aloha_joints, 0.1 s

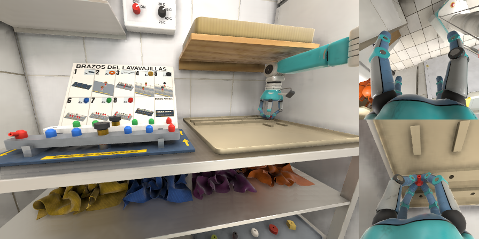R joints 53 93 -56 51 101 -88 -44, 386 -736 32, 1 0 -100, 96 29 1, 11, tips 0 -12 123, 12 0 123, 0 12 123, -12 0 123. L joints 82 101 -56 136 -64 92 -33, 296 341 126, -1 0 -100, 0 -100 0, 126, tips 0 73 123, 73 0 123, 0 -73 123, -73 0 123. Torso joints 369. Base. Head -34 12. Camera 154 -53 134, 81 -55 -20, -56 -83 0
[1.429, 1.755, -0.977, 2.380, -1.118, 1.612, -0.568, 1.00, 0.000, 0.073, 0.123, 0.073, 0.000, 0.123, 0.000, -0.073, 0.123, -0.073, 0.000, 0.123, 0.923, 1.618, -0.970, 0.896, 1.766, -1.529, -0.767, 0.09, 0.000, -0.012, 0.123, 0.012, 0.000, 0.123, 0.000, 0.012, 0.123, -0.012, 0.000, 0.123, 0.369, 0.000, 0.000, 0.000, -0.599, 0.203]

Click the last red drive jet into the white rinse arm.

[1.430, 1.757, -0.977, 2.381, -1.118, 1.611, -0.568, 1.00, 0.000, 0.073, 0.123, 0.073, 0.000, 0.123, 0.000, -0.073, 0.123, -0.073, 0.000, 0.123, 0.890, 1.671, -0.953, 0.970, 1.795, -1.482, -0.741, 0.00, 0.000, -0.001, 0.116, -0.008, 0.000, 0.111, 0.000, -0.005, 0.113, 0.005, 0.000, 0.113, 0.369, 0.000, 0.000, 0.000, -0.598, 0.203]
